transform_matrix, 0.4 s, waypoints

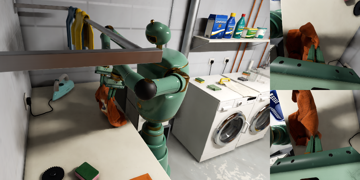R 389 -104 1118, 23 37 -90, 97 -4 24, 3. L 393 84 1123, 24 0 -97, 97 1 24, 5. Base. Camera 686 967 1638, -41 -80 -44, -91 41 9
right matrix: -0.056 0.971 0.233 0.389 0.927 -0.036 0.372 -0.104 0.370 0.237 -0.898 1.118; gripper: 0.003
left matrix: -0.010 0.970 0.241 0.393 1.000 0.009 0.005 0.084 0.003 0.241 -0.970 1.123; gripper: 0.005
base: 0.000 0.000 0.000

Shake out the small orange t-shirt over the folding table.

right matrix: -0.053 0.967 0.251 0.430 0.933 -0.042 0.357 -0.105 0.355 0.253 -0.900 1.078
left matrix: -0.011 0.967 0.253 0.433 1.000 0.009 0.007 0.083 0.005 0.253 -0.967 1.082; gripper: 0.004
